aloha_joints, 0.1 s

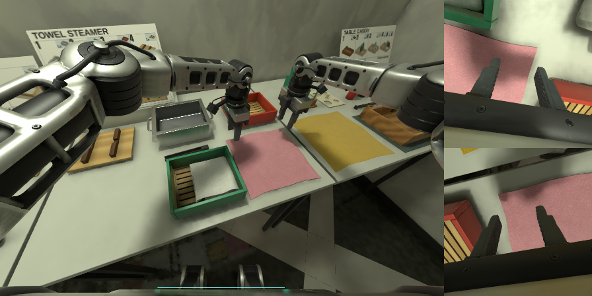R joints 89 29 -101 52 -83 81 -85, 590 -254 74, 0 0 -100, -95 -32 0, 50. L joints 94 -6 -112 51 -72 75 -18, 525 -43 75, 0 0 -100, 95 32 0, 50. Torso joints 430. Base. Head 0 49. Camera 118 0 451, 66 0 -75, 0 -100 0
[1.649, -0.110, -1.961, 0.884, -1.254, 1.317, -0.309, 0.46, 1.561, 0.498, -1.767, 0.909, -1.452, 1.407, -1.490, 0.46, 0.430, 0.000, 0.000, 0.000, -0.001, 0.851]

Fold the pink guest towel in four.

[1.619, -0.121, -1.972, 0.864, -1.266, 1.297, -0.314, 0.45, 1.533, 0.487, -1.769, 0.883, -1.458, 1.384, -1.502, 0.46, 0.430, 0.000, 0.000, 0.000, 0.000, 0.851]
